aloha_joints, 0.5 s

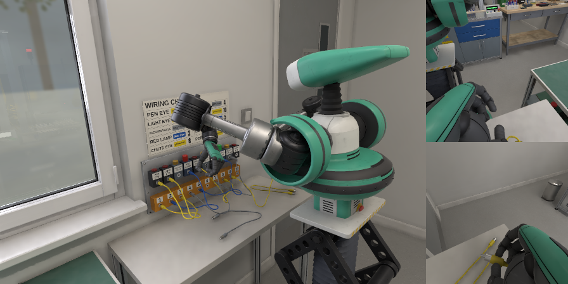R joints 102 34 -120 107 -98 106 40, 421 -243 149, 42 -33 -85, -73 -68 -10, 3, tips 17 33 107, 19 58 108, 7 45 64, -10 42 57, -22 42 52. L joints 122 35 -126 100 -57 112 66, 373 251 278, 7 53 -84, 100 1 9, 13, tips 18 -27 106, 17 -67 107, 7 -43 74, -10 -40 66, -21 -39 59. Torso joints 317. Base. Camera -371 810 666, 74 -61 -27, -65 -76 -5
[2.133, 0.610, -2.192, 1.738, -0.995, 1.951, 1.157, 0.13, 0.018, -0.027, 0.106, 0.017, -0.067, 0.107, 0.007, -0.043, 0.074, -0.010, -0.040, 0.066, -0.021, -0.039, 0.059, 1.777, 0.600, -2.102, 1.863, -1.711, 1.844, 0.706, 0.03, 0.017, 0.033, 0.107, 0.019, 0.058, 0.108, 0.007, 0.045, 0.064, -0.010, 0.042, 0.057, -0.022, 0.042, 0.052, 0.317, 0.000, 0.000, 0.000]

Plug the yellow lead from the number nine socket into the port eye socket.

[2.134, 0.610, -2.191, 1.738, -0.995, 1.952, 1.156, 0.13, 0.017, -0.027, 0.106, 0.017, -0.066, 0.108, 0.007, -0.044, 0.073, -0.010, -0.040, 0.066, -0.022, -0.040, 0.059, 1.847, 0.610, -2.112, 1.924, -1.828, 1.803, 0.496, 0.00, 0.017, 0.037, 0.105, 0.019, 0.054, 0.106, 0.007, 0.045, 0.064, -0.010, 0.042, 0.057, -0.021, 0.041, 0.052, 0.317, 0.000, 0.000, 0.000]
